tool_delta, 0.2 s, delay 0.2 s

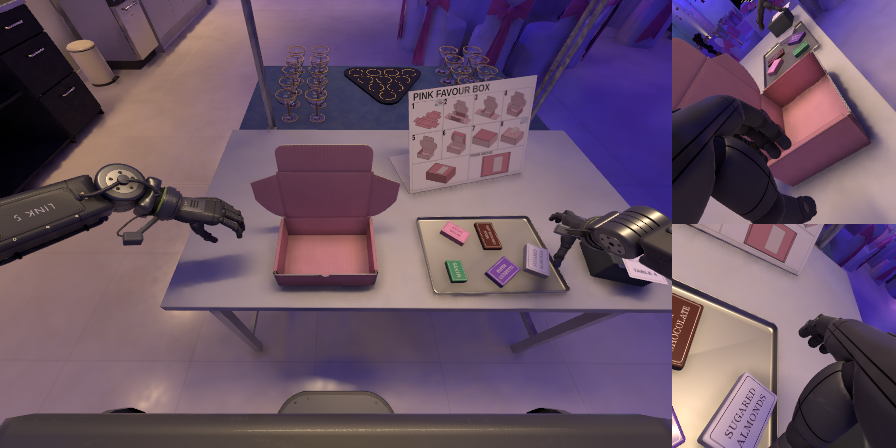R 518 533 344, 0 100 0, 42 0 91, 81, tips 12 -31 90, 18 110 90, 3 110 91, -10 111 88, -26 105 70. L -241 478 326, 17 98 3, -97 17 -17, 44, tips 13 -11 104, 17 -68 105, 4 -68 105, -10 -68 102, -23 -70 92. Base. Head 0 53. Camera 1413, 0 80 60, 100 0 0

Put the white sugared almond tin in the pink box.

R505505546t500513509i500489508m500489508r500487509l502492508 L500500500500500500500t500500500r500500500l500501500 B500500500
